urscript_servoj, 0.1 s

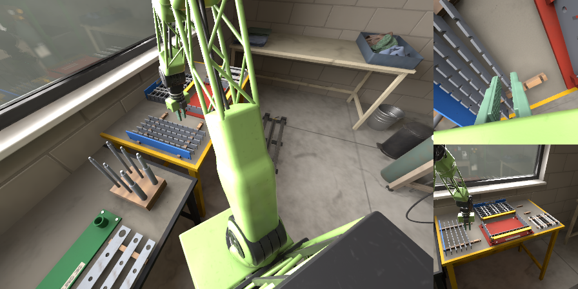R joints -2 27 123 -1 30 -19, 682 23 68, 0 -1 -100, 38 -93 1, 19. Torso joints 559. Base. Camera 9 159 627, 58 -30 -76, -46 -89 0
servoj([-0.0408, 0.4661, 2.1520, -0.0170, 0.5224, -0.3340])
rq_move(208)
set_torso([0.559])
set_base([0.000, 0.000, 0.0000])

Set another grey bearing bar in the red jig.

servoj([-0.0690, 0.4796, 2.1358, -0.0015, 0.5201, -0.4763])
set_base([0.000, 0.000, 0.0001])
